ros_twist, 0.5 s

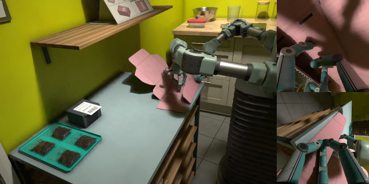R 452 -34 840, 6 84 -53, 71 34 62, 0, tips 0 -6 146, 6 2 146, -3 3 147. L 545 52 817, 1 -1 -100, 100 1 1, 45, tips 0 -22 117, 30 -17 145, -33 -12 146. Base. Camera 166 1142 1413, 45 -75 -48, -88 -47 -8

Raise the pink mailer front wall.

right_twist: {linear: {x: 0.040, y: 0.002, z: -0.003}, angular: {x: -0.21, y: -0.10, z: 0.08}}
right_gripper: {position: 0.049}
right_thumb: {thumb_x: 0.000, thumb_y: 0.000, thumb_z: 0.000}
right_index: {index_x: 0.000, index_y: 0.000, index_z: 0.000}
right_middle: {middle_x: 0.000, middle_y: 0.000, middle_z: 0.000}
left_twist: {linear: {x: 0.000, y: 0.000, z: 0.000}, angular: {x: 0.00, y: 0.00, z: 0.00}}
left_gripper: {position: 0.049}
left_thumb: {thumb_x: 0.000, thumb_y: 0.000, thumb_z: 0.000}
left_index: {index_x: 0.000, index_y: 0.000, index_z: 0.000}
left_middle: {middle_x: 0.000, middle_y: 0.000, middle_z: 0.000}
cmd_vel: {linear: {x: 0.000, y: 0.000}, angular: {z: 0.000}}
